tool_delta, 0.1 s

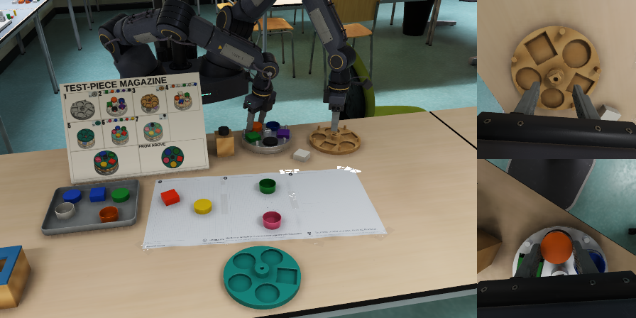R 38 668 1295, -16 97 16, 70 0 71, 48. L 303 650 1244, 0 100 0, -28 0 -96, 50. Base. Camera 722, -2 53 85, 100 3 0

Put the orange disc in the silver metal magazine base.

R501501503500500500497 L500500500
